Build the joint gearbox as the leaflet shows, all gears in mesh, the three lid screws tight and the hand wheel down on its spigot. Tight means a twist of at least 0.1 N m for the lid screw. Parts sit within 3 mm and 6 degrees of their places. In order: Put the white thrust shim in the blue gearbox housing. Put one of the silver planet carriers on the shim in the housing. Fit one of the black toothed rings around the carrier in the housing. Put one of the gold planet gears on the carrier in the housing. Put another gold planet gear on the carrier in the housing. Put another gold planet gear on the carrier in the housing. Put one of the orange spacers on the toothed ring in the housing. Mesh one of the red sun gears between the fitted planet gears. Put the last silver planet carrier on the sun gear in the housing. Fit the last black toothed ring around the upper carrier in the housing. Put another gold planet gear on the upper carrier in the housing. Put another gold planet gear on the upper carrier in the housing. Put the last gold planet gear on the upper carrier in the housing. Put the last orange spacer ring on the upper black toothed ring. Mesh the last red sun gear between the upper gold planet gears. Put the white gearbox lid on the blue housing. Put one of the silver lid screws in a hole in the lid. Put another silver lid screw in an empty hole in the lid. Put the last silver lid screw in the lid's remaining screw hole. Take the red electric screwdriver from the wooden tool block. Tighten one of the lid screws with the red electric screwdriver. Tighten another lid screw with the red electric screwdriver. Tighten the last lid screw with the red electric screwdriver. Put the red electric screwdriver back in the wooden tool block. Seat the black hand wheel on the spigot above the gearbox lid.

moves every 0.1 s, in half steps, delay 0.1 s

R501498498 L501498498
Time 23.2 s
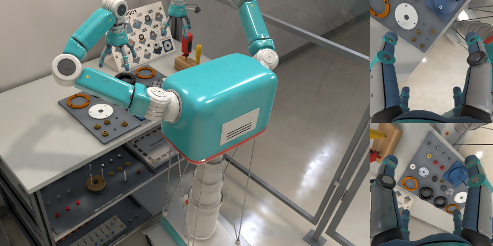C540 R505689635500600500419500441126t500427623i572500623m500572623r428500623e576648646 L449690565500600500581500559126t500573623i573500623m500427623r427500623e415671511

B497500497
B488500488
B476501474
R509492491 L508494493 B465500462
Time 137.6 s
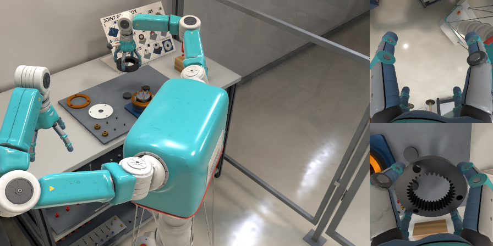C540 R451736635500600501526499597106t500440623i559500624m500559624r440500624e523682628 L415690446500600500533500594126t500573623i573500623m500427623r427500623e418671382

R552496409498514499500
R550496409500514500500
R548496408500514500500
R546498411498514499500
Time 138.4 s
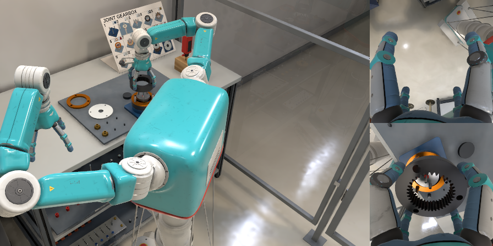C540 R470739599500600500545500589106t500440623i559500624m500559624r440500624e537678626 L415690446500600500533500594126t500573623i573500623m500427623r427500623e418671382

R503520495500504500500i480499501m501482501r519499501
R501512498i480499501m502482501r519499501
R501506498i481499501m502482501r519499501
R503502499i481499501m502482501r519499501
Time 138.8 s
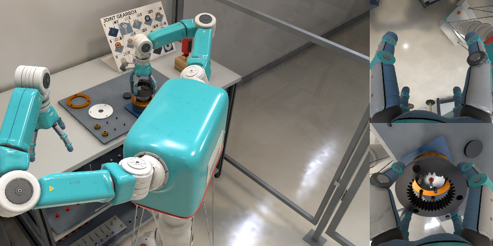C540 R470743599500600500546500589106t500440623i559500624m500559624r440500624e536679627 L415690446500600500533500594126t500573623i573500623m500427623r427500623e418671382

R503500499i481498501m502482501r519498501
Ri481498501m502482501r519498501
Ri481498501m502482501r519498501
Ri481498501m502482501r519498501
R500496500i481498500m502482500r519498501
R499498502499498502500i481498500m502482500r519498501
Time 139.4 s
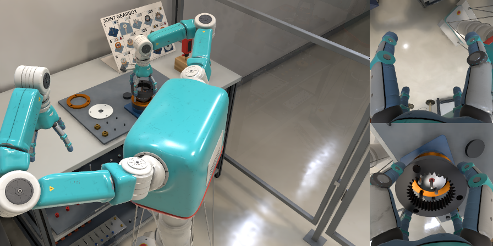C540 R470744599500600500546500589106t500440623i559500624m500559624r440500624e536679627 L415690446500600500533500594126t500573623i573500623m500427623r427500623e418671382

R499502502497496505500i480498501m502482501r519498501
R500506500i480498501m502482501r519498501
R501508498i480498501m502482501r519498501
R501508498i480498501m502482501r519498501
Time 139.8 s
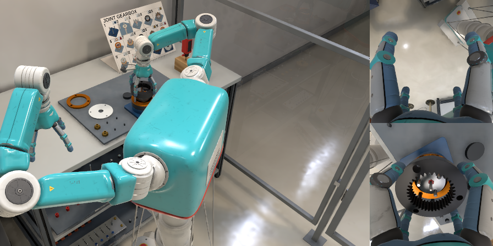C540 R470745599497600499545502589106t500440623i559500624m500559623r440500623e537679627 L415690446500600500533500594126t500573623i573500623m500427623r427500623e418671382

R502510501i480498501m503482501r519498501
R502496501i480498501m503482501r519498501
Ri480498501m503482501r519498501
Ri480498501m503482501r519498501
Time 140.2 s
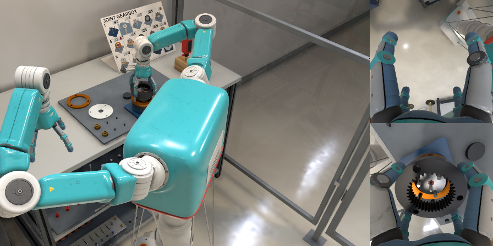C540 R470745599498600499545502589106t500440623i559500624m500559623r440500623e537679627 L415690446500600500533500594126t500573623i573500623m500427623r427500623e418671382

Ri480498501m503482501r519498501
Ri480498501m503482501r519498501
Ri480498501m503482501r519498501
R503498499502498501500i480498501m503482501r518498501
R503498499502496501500i480498501m503482501r518498501
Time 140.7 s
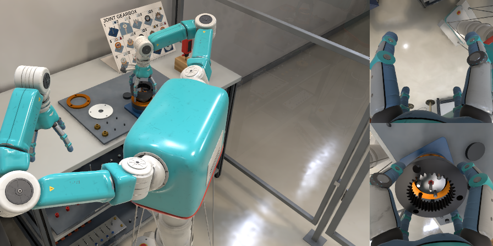C540 R470745599498600499545502589106t500440623i559500624m500559623r440500623e537679627 L415690446500600500533500594126t500573623i573500623m500427623r427500623e418671382

R505498498502494501500i480498501m503482501r518498501
R505502498i480498501m503482501r518498501
R503506499500498500500i480498501m503482501r518498501
R501508498t501514501i480498501m503482501r518498501
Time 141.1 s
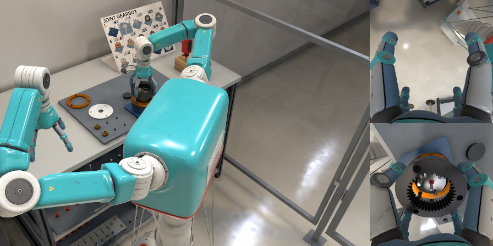C540 R470746599498600500542501591106t500440623i559500624m500559623r440500623e537679627 L415690446500600500533500594126t500573623i573500623m500427623r427500623e418671382

R500506500i480498501m503482501r518498501
R502504501i480498501m503482501r518498501
R502504501i480498501m503482501r518498501
R502506501i480498501m503482501r518498501
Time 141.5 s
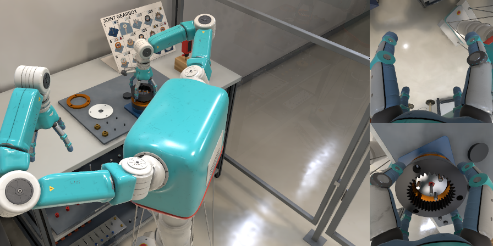C540 R470748599498600500541501591106t500440623i559500624m500559623r440500623e536680627 L415690446500600500533500594126t500573623i573500623m500427623r427500623e418671382

R501506498i480498501m503482501r518498501
R501506498i480498501m503483501r518498501
R502506501i480498501m503483501r518498501
R502506501i480498501m503483501r518498501
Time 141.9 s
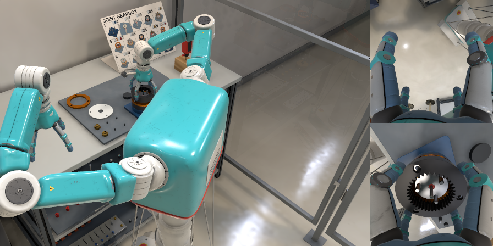C540 R470751599498600500541501591106t500440623i559500624m500559623r440500623e536681627 L415690446500600500533500594126t500573623i573500623m500427623r427500623e418671382

R503504499t501514501i480498501m503483501r518498501
R503504499t501514501i480498501m503483501r518498501
R502504501t501514501i480498501m504483501r517498501
R502504501t501514501i480498501m504483501r517498501
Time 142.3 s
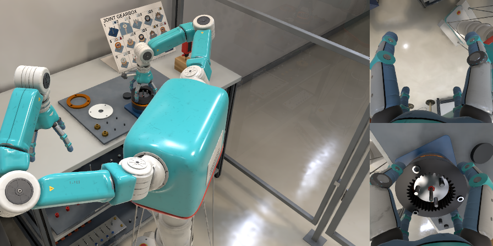C540 R470753599498600500541501591106t500440623i559500624m500559623r440500623e536681628 L415690446500600500533500594126t500573623i573500623m500427623r427500623e418671382

R503502499t501514501i480498501m504483501r517498501
R503500499i480498500m504484501r517498501
Rt500512500m500482500r519500500
Rm500481500
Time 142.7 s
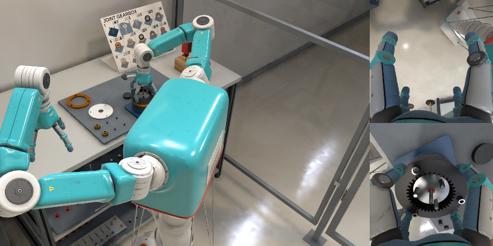C540 R470754599498600500541501591101t500442624i557500624m500557624r443500624e535682628 L415690446500600500533500594126t500573623i573500623m500427623r427500623e418671382

hold
Rt500509500i487500500m500487500r513500500
Rt500503500i496500500m500496500r504500500
Rt500500501i500500501m500500501r500500501
Rt500499501i501500501m500501501r499500501
Rt500498501i501500501m500502501r498500501
R500498500t500497500i502500500m500503500r497500500
Rt500493500i507500500m500507500r493500500
Rt500494499i508500499
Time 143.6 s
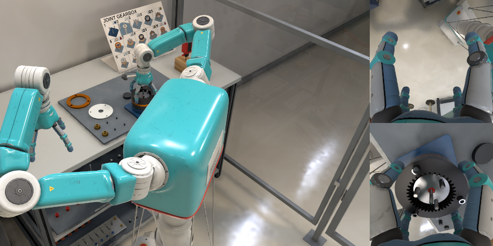C540 R470754599498600500541501591112t500437624i562500624m500562624r438500624e535682628 L415690446500600500533500594126t500573623i573500623m500427623r427500623e418671382

Rt500497499i504500499m500504499
hold
R503490499
R502460501
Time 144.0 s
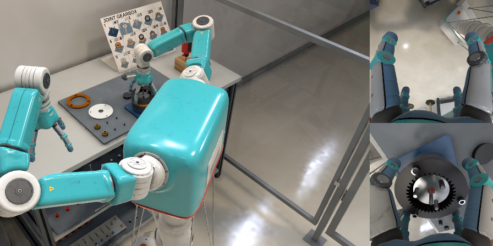C540 R470754599498600500542501591121t500432623i567500623m500567623r432500624e535681628 L415690446500600500533500594126t500573623i573500623m500427623r427500623e418671382

R497434496500502500500t500507500i495500500m500495500r504500499
R477434478500514500500t500513500i488500500m500488500r511500499
R453450460500524500500i488500500m500488500
R432472448501528498500t500508500i488500500m500488500r511500500
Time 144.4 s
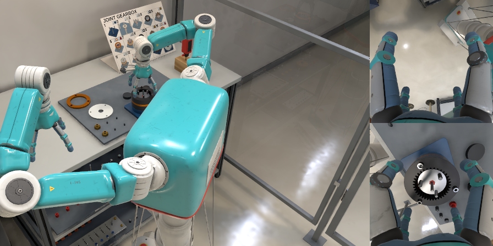C540 R467742596498600500548501588105t500441623i560500623m500560623r439500623e530680628 L416690446500600500533500594126t500573623i573500623m500427623r427500623e418671382

R421488438501528498500t500504500i488500500m500488500r512500500e383512500
R418494435500528500500t500504500i488500500m500488500r513500500
R419494433500528500500t500505500i488500500m500488500r512500500
R419498433500526500500t500506500i488500500m500488500r512500500
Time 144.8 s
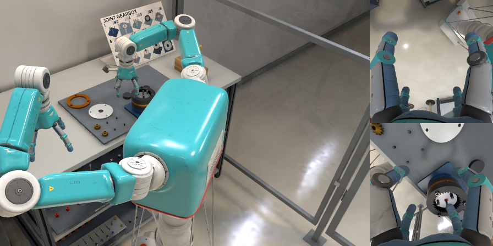C540 R449740582499600501566500576085t500448623i546500623m500546623r453500623e504683626 L415690446500600500533500594126t500573623i573500623m500427623r427500623e418671382

R417500432500526500500t500508500i488500500m500488500r512500500
R420500436500528500500t500509500i488500500m500488500r512500500
R424502440500528500500t500510500i488500500m500488500r512500500
R436516448499526502500t500512500i495500500m500495500r507500500
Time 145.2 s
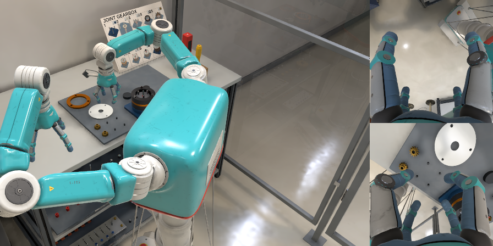C540 R431740568501600501580499560061t500458623i533500623m500532623r466500623e481686616 L415690446500600500533500594126t500573623i573500623m500427623r427500623e418671382

R453536458499524502500t500512500i495500500m500495500r505500500
R478552476499514502500t500512500r504500500
R494562493t500502499i492500498m500492498r507500498
R503564499t500503500i499500500m500499500r502500500e496530500
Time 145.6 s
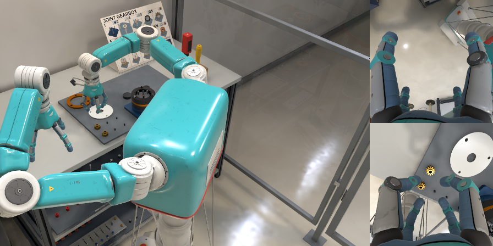C540 R422750560500600500588500548041t500472623i527500623m500526623r473500623e474692611 L415690446500600500533500594126t500573623i573500623m500427623r427500623e418671382

R503558499500500500500t500503499i496500499m500496499r504500499e495522497
R503552499t500508498i492500497m500492497r508500497e496524498
R504542502t500501500i499500500m500499500r501500500
R504522502t500499501i504500501m500504501r497500501
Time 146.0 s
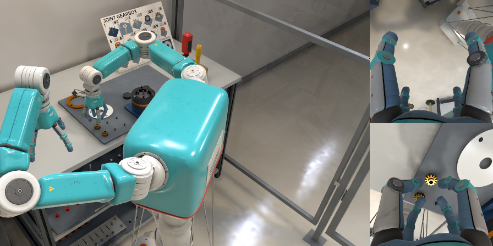C540 R422763560501600500588499548030t500476622i520500621m500520621r479500621e473698611 L415690446500600500533500594126t500573623i573500623m500427623r427500623e418671382

hold
R501496498r496500501
hold
R500500500
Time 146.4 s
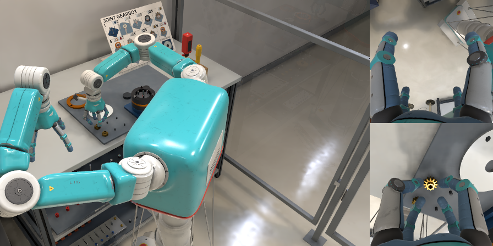C540 R423765560500600500588500548038t500474623i525500623m500525623r475500623e473698611 L415690446500600500533500594126t500573623i573500623m500427623r427500623e418671382

R501512498
R501524498500498500500
R501526498
R501520498
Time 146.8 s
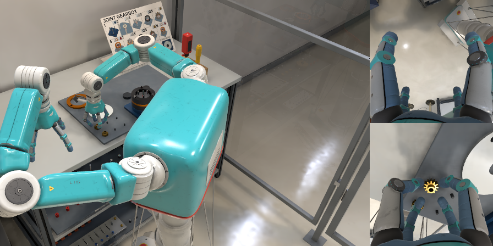C540 R422770560500600500587500549038t500474623i526500623m500525623r474500623e472701610 L415690446500600500533500594126t500573623i573500623m500427623r427500623e418671382

R500508500
hold
hold
Rt500505500i496500500m500496500r504500500
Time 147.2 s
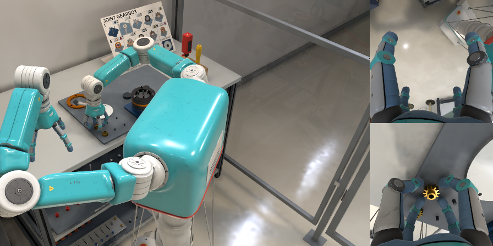C540 R422772560500600500587500549038t500474623i526500623m500525623r474500623e472702610 L415690446500600500533500594126t500573623i573500623m500427623r427500623e418671382

Rt500512500i489500500m500489500r511500500
Rt500503499i495500499m500495499r505500499
Rt500502500i498500500m500497500r502500500
Rt500501500i495500500r505500500
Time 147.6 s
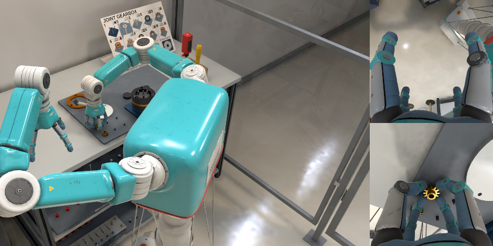C540 R422772560500600500587500549026t500480623i519500623m500519623r480500623e472702610 L415690446500600500533500594126t500573623i573500623m500427623r427500623e418671382

Rt500499501i496500501m500501501r504500501
Ri495500500r505500500
Rt500503499i496500498m500496499r504500498
Rt500507497i491500495m500490496r509500495
Rt500510495i487500492m500486493r513500492
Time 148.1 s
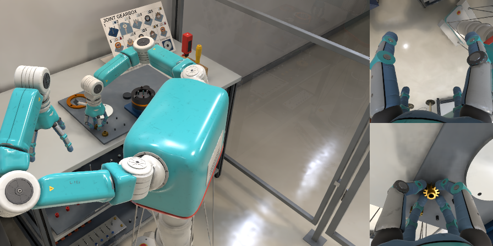C540 R422772560500600500587500549024t500481623i518500624m500519623r482500624e472702610 L415690446500600500533500594126t500573623i573500623m500427623r427500623e418671382

Ri487500493r513500493
Rt500507497
R503490499m500489495
R503462499
